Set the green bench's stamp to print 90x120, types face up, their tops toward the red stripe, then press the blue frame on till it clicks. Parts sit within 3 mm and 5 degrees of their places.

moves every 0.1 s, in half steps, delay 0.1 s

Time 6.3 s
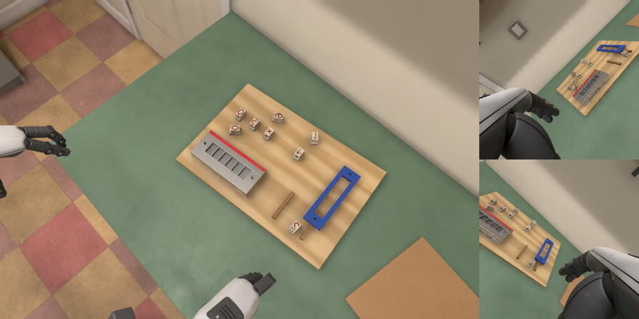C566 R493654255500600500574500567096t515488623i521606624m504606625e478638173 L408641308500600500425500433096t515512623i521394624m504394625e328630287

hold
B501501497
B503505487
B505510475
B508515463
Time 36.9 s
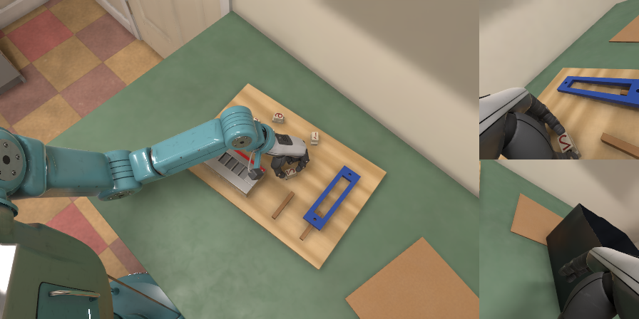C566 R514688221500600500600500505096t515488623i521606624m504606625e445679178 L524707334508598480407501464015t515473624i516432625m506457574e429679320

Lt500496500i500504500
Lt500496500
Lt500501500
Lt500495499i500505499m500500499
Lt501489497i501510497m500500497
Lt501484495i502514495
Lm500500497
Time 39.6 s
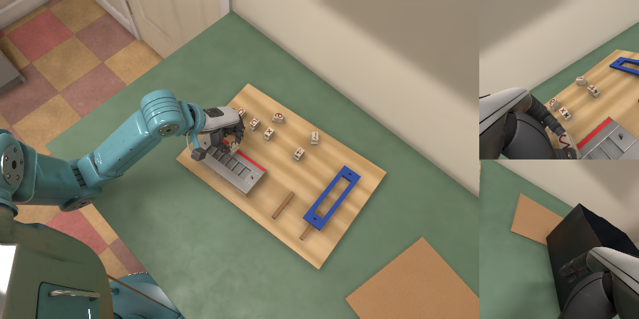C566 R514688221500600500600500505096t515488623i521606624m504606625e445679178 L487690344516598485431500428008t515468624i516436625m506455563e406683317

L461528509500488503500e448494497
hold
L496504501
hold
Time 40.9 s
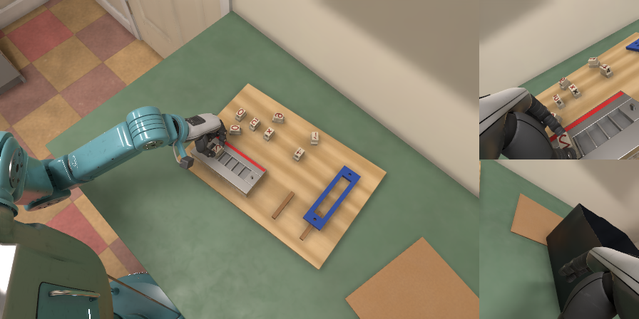C566 R514688221500600500600500505096t515488623i521606624m504606625e445679178 L480699346518598488438502422008t515468624i516436625m506455563e389681316

L500512500e497500494
L500514500e496500496
L500512500
hold
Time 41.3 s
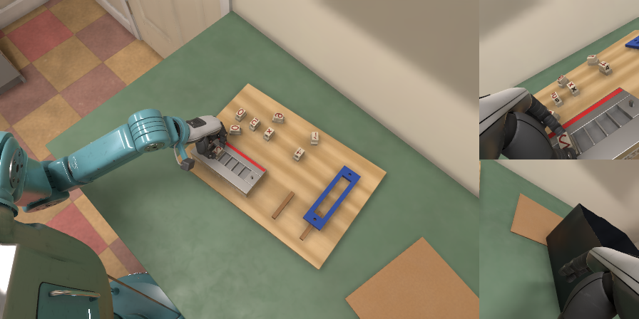C566 R514688221500600500600500505096t515488623i521606624m504606625e445679178 L480702346518598488438502422008t515468624i516436625m506455563e389681315

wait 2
Lt501493498i501508498
Lt500499500i500501500
Lt500501500i500499500
Lt500502500i500498500
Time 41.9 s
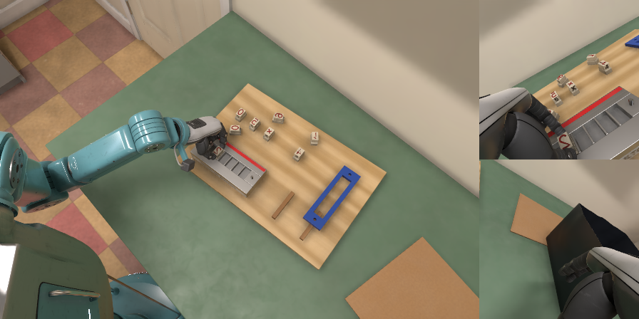C566 R514688221500600500600500505096t515488623i521606624m504606625e445679178 L480702346519597488438502422009t515469624i516435626m506455563e389681315

Lt500502500i500498500
Lt500503500i500498500
Lt500510500i500494500m500501504
Lt500512501m500502507
Lt500512501m500501508
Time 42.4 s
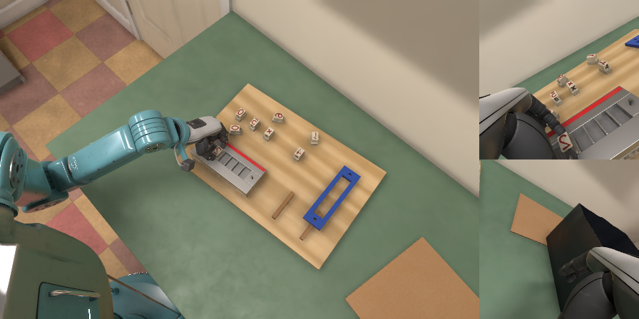C566 R514688221500600500600500505096t515488623i521606624m504606625e445679178 L480702346518598488438502422016t516474624i516430626m506456565e389681315

Lt499509501m500500506
Lt499507501i499499500m500499504
Lt499506500m500499503
L499492499
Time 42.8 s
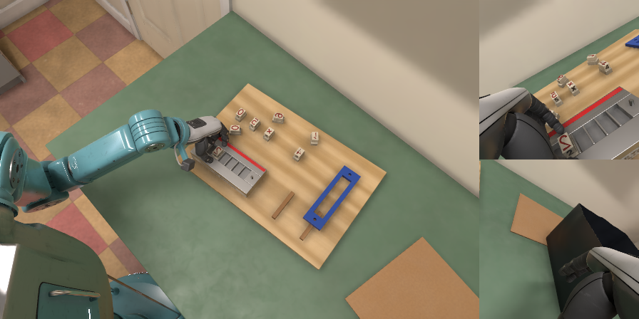C566 R514688221500600500600500505096t515488623i521606624m504606625e445679178 L480702346518597488438502422025t516481624i515427626m506457573e389681315

L500472500t499503500m500500501
L507460515501498501500t499498500
L520464539504500507500t500495500
L534474563507500513500
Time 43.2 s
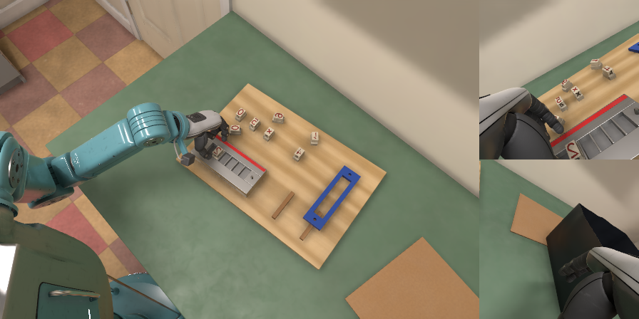C566 R514688221500600500600500505096t515488623i521606624m504606625e445679178 L481696349516598489438501421026t515483624i515427626m506456574e394680320

L541486581510500515500
L543496588510500515500t500498500
L543502588510500515500
L537508574510500513500
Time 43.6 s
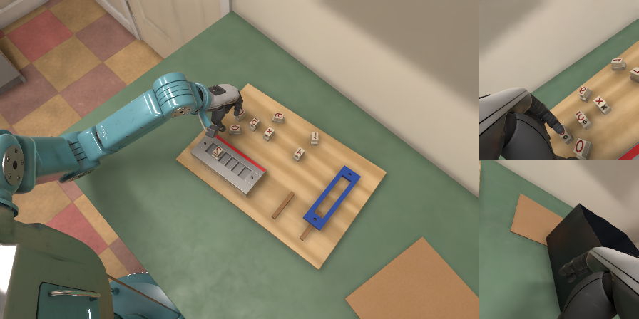C566 R514688221500600500600500505096t515488623i521606624m504606625e445679178 L489694365506600495438500422024t515480624i515427626m506456574e404678331

L528516558509500508500
L516516535504500504500
L506510514
hold
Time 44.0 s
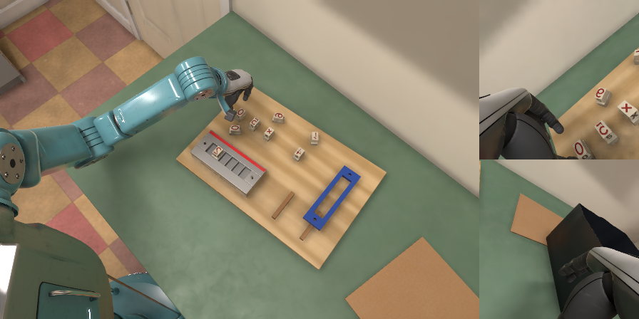C566 R514688221500600500600500505096t515488623i521606624m504606625e445679178 L493697376500600499438499421023t515479624i515427626m506456574e412674337

hold
hold
L501518499
L503534500501502501500
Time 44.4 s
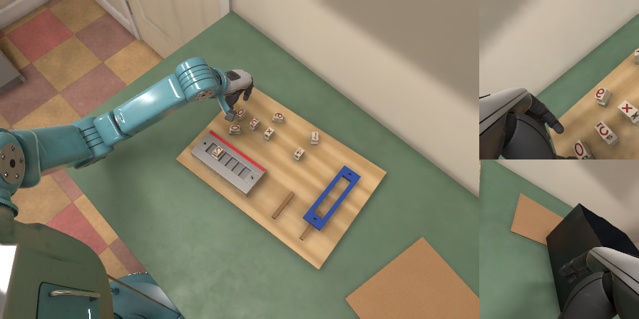C566 R514688221500600500600500505096t515488623i521606624m504606625e445679178 L494697376501600499438500421023t515479624i515427626m506456574e412674337

L503538500
L500534500
L499528499
L499524499
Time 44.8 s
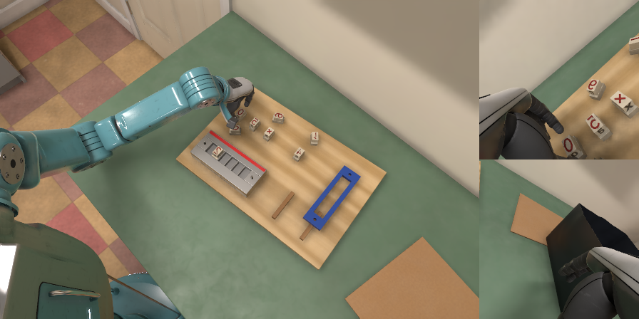C566 R514688221500600500600500505096t515488623i521606624m504606625e445679178 L494706376500600500437500422023t515479624i515427626m506456574e411675335

hold
L500504500
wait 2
Lt500495500i500506500
hold
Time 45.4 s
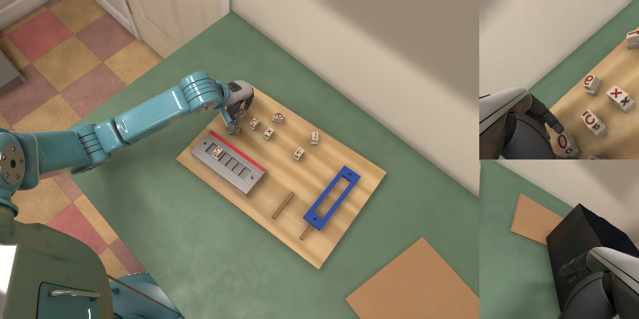C566 R514688221500600500600500505096t515488623i521606624m504606625e445679178 L494707376500600500437500422023t515479624i515427626m506456574e411676335

Li500506500
Lt500496500i500506500
Lt500496500i500506500
Lt500496500i500507500
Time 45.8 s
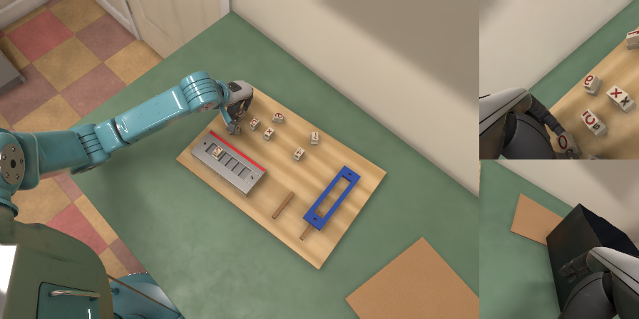C566 R514688221500600500600500505096t515488623i521606624m504606625e445679178 L494707376500600500437500422012t515473624i515435626m506457574e411676335

Lt500495500i501507500
Lt500497499i501505498
Lt501491497i502509496m500500498
Lt501485495i502514494m500500497
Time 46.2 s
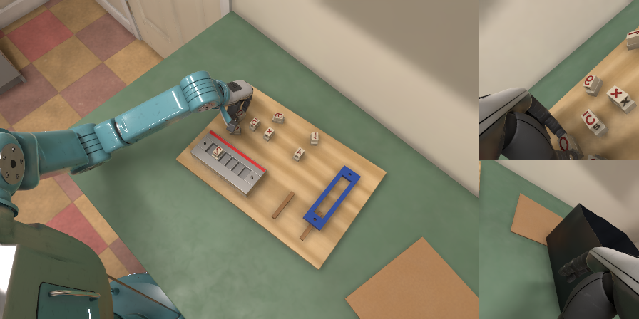C566 R514688221500600500600500505096t515488623i521606624m504606625e445679178 L494707376500600500437500422010t515472624i516439625m506456574e411676335

Lt501483495i502515495m500500497
Lm500500497
Lm500500497
Lt502485496m500500497
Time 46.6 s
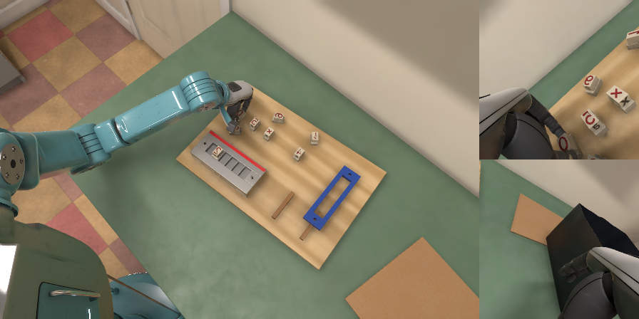C566 R514688221500600500600500505096t515488623i521606624m504606625e445679178 L494707376500600500437500422009t515471624i515439625m506456569e411676335

Lm500500497
L500488500
L500468500m500500497
L500450500
L499444496m500500497
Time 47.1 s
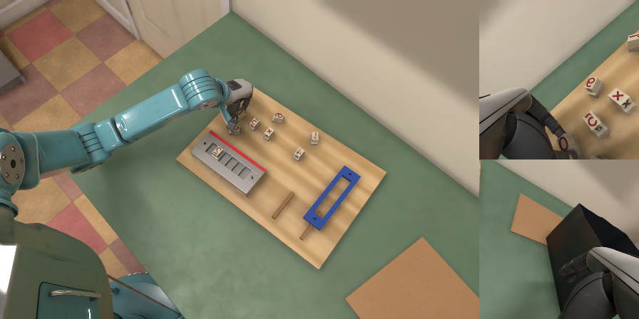C566 R514688221500600500600500505096t515488623i521606624m504606625e445679178 L494703376500600500437500422009t515472624i515439625m506456566e412675336

L491446486e499490516
L480452472
L467464451m500499499
L454480430
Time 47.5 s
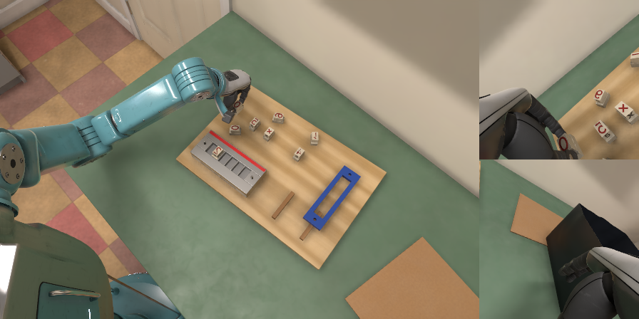C566 R514688221500600500600500505096t515488623i521606624m504606625e445679178 L491692371500600500437500422009t515472624i515439625m506456564e409674337

L448492419
L445502416
L452512426
L464524445
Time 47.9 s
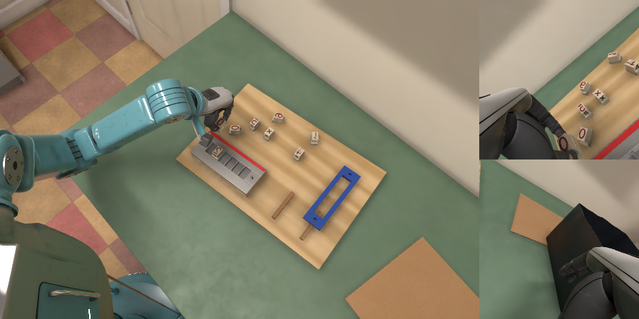C566 R514688221500600500600500505096t515488623i521606624m504606625e445679178 L480691355501600500437500422010t515472624i515439625m506455563e399678329

L478524468
L493514487
hold
hold
